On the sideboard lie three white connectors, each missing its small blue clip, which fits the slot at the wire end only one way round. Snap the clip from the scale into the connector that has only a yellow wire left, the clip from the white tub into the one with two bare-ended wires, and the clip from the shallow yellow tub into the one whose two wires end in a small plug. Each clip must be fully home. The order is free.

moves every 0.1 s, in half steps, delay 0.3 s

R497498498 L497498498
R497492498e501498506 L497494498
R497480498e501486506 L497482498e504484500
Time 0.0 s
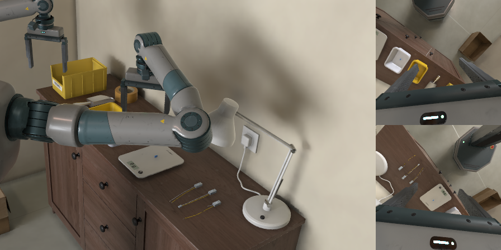C531 R478709599500600500401500514128e514675530 L374712693500600500401500514128e295664668

R498462499e501468503 L498464499e504466500
R499446497e501456506 L498444496e506450499
R498434496e503458514 L498434496e506442499
R498432496e504456517 L498432496e506440499
R497436498e502450511 L498436499e506442499
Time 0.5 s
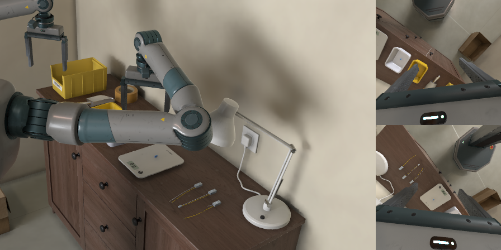C531 R478707599500600500401500514128e514673530 L374709693500600500401500514128e295662668

R497440501e502448508 L498440499e506444499
R497446498e501450506 L497446498e504450500
R497450498e500446500 L497450498e503452502
R497460498e498442492 L497460498e503458502
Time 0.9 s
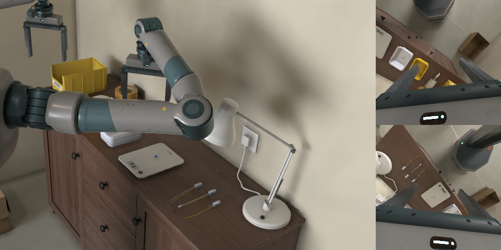C531 R478696599500600500401500514128e514665531 L374699693500600500401500514128e295651668

hold
hold
L497496498
R498496499 L498496499
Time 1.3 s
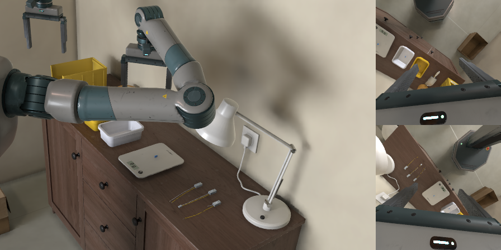C531 R478688599500600500401500514128e514655531 L374690693500600500401500514128e295643668

hold
hold
hold
hold
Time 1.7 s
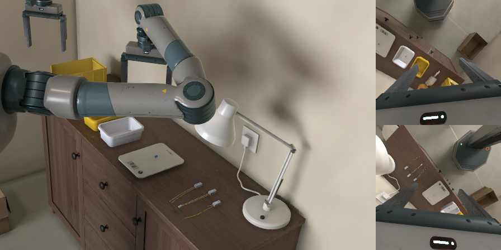C531 R478687599500600500401500514128e514652530 L374689693500600500401500514128e295642668

R496498500
R493500503502502501500
R490504505501504503500
R485508509501506506500
R478512512502508508500e501502510
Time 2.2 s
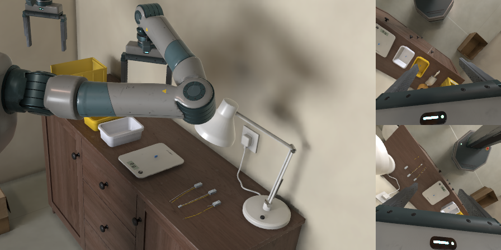C531 R477687599500600500401500514128e514652530 L374689693500600500401500514128e295641668

R475514517502510508500e502498508
R469516518502512511500
R466520521502514511500
R461522525503516514500e502506515
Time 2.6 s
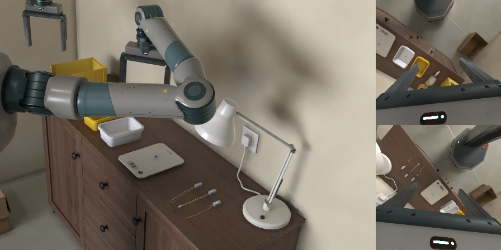C531 R475689601497600500402497517128e514653531 L374689693500600500401500514128e295641668

R458526528502518515500e503504514
R453528529503522518500
R449528532502524520500
R445530531502526523500e501508513
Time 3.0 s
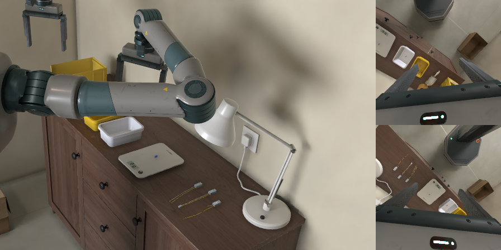C531 R470692605490599502404490525128e514653533 L374689693500600500401500514128e295641668

R442532532501526524500e500506514
R439532532498530525500e501502513
R436532533497532527500e503508514
R434532534496534528500e503510514
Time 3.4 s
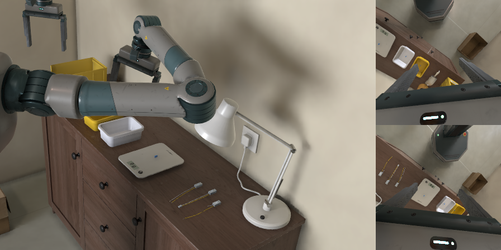C531 R463697610481598504409480536128e515655535 L374689693500600500401500514128e295641668

R434532534495536530500e502514515
R432530533493536533500e503520514
R433530531492538535500e501520513
R433528531490540534500e501520510
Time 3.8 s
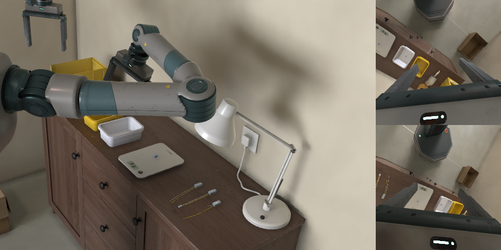C531 R452704616466594508423467554128e515655537 L374689693500600500401500514128e295641668

R436526530487542535500e501518510
R439526530486542534500e499520509
R441524529485544535500e502522508
R444522528484544537500e501524506
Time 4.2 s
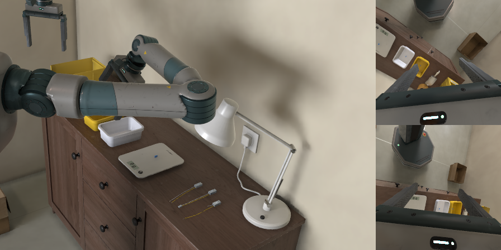C531 R441709622451586512444458571128e515658539 L374689693500600500401500514128e295641668

R447520528482544536500e500526500
R451520526482544536500e501526506
R456518524480544535500e502524501
R462518523478544535500e498524499
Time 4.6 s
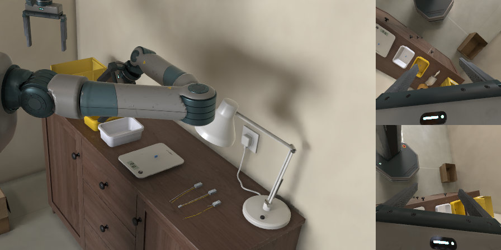C531 R432714627438576519473457586128e516660541 L374689693500600500401500514128e295641668

R468516525478544535500e501526498
R473514523479542534500e499524497
R480516520480540532500e500524493 Le506500499
R484514518480540532500e500524493
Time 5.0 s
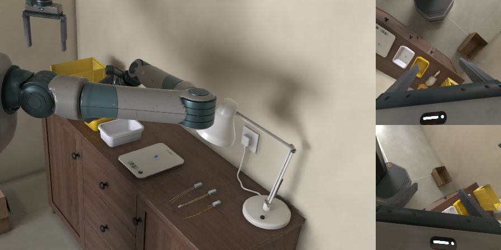C531 R425717632429565527504465594128e516664541 L374689693500600500401500514128e295642668

R487514518478540531500
R488512519477540533500
R494512517478538531500
R499512513483534527500e501512491
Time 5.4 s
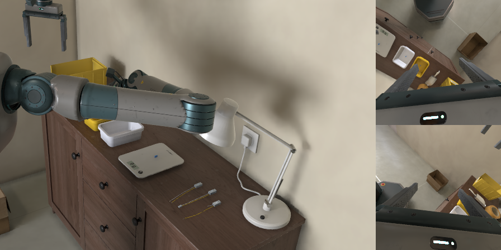C531 R422720636425556536529479593128e516667540 L374689693500600500401500514128e295641668

R501512510482530524500e498514489
R502510508484528521500e499510490
R503508507485526519500e500506493
R503508507488524519500
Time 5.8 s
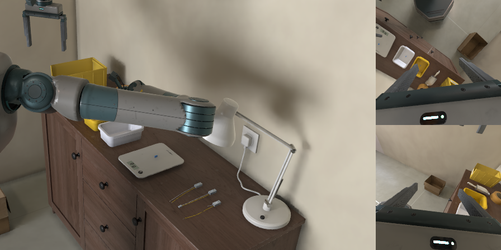C531 R421722639425548546551497586128e515669539 L374689693500600500401500514128e295641668

R504508505489520517500
R505506503491516514500
R504504500492514509500
R503504499493510507500
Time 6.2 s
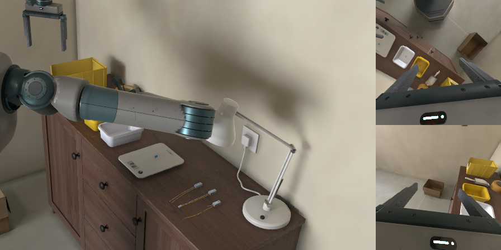C531 R421724641427543553562511577128e515671537 L374689693500600500401500514128e295641668

R501502498496508507500
hold
hold
hold
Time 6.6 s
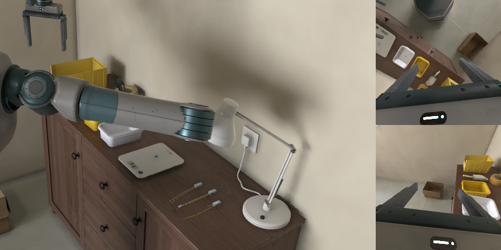C531 R422726642428541556567519572128e515672536 L374689693500600500401500514128e295641668

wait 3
R500494500499504502500
R505488508495512508500
R513478517492522521500
R524468529486532534500
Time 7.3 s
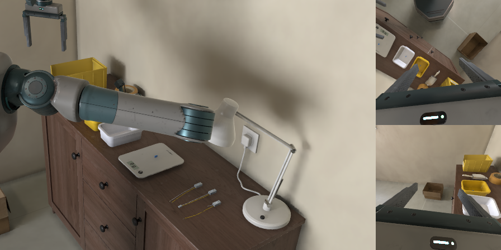C531 R423726642429540557568520571128e515672536 L374689693500600500401500514128e295641668

R540460542482544548500
R558456551477556559500
R580456558474568571500
R605458559471576583500
